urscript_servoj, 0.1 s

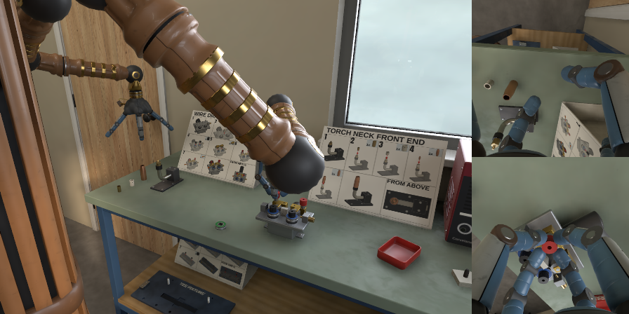R joints 44 43 -90 100 43 -97 105, 605 -108 119, 0 -1 -100, 61 -79 1, 22, tips 0 -20 178, 20 0 178, -2 21 179, -22 -1 179. L joints 101 70 -106 102 67 -79 -102, 451 654 168, 0 0 -100, 32 95 0, 50, tips 0 35 179, 146 0 157, 0 -35 179, -146 0 158. Torso joints 581. Base. Camera -91 -793 606, 57 74 -35, 79 -61 -1
servoj([0.7622, 0.7502, -1.5697, 1.7434, 0.7493, -1.6991, 1.8407]) # right
rq_move(226) # right
set_thumb([0.000, -0.020, 0.178]) # right
set_index([0.020, 0.000, 0.178]) # right
set_middle([-0.002, 0.021, 0.179]) # right
set_ring([-0.022, -0.001, 0.179]) # right
servoj([1.7553, 1.2202, -1.8466, 1.7725, 1.1678, -1.3852, -1.7881]) # left
rq_move(189) # left
set_thumb([0.000, 0.035, 0.179]) # left
set_index([0.146, 0.000, 0.157]) # left
set_middle([0.000, -0.035, 0.179]) # left
set_ring([-0.146, 0.000, 0.158]) # left
set_torso([0.581])
set_base([0.000, 0.000, 0.0000])

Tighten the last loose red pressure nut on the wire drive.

servoj([0.7579, 0.8403, -1.6467, 1.7393, 0.8370, -1.6298, 1.4507]) # right
rq_move(216) # right
set_thumb([0.000, -0.025, 0.178]) # right
set_index([0.024, 0.000, 0.179]) # right
set_middle([-0.001, 0.025, 0.179]) # right
set_ring([-0.026, 0.001, 0.179]) # right
servoj([1.7565, 1.2196, -1.8473, 1.7723, 1.1671, -1.3842, -1.7890]) # left
rq_move(190) # left
set_index([0.145, 0.000, 0.157]) # left
set_middle([0.000, -0.036, 0.179]) # left
set_base([0.000, 0.000, -0.0001])
